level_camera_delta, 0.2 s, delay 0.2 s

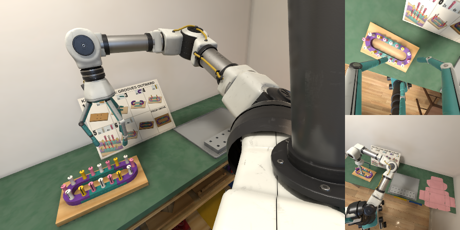R -231 283 450, 0 100 0, 92 0 39, 95, tips 0 -55 200, 47 27 200, -46 27 200. Base. Camera 1271, -5 44 90, 99 11 0

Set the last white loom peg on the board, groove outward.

R497501502500486500515t500494500i506504500m493504500 B500500500
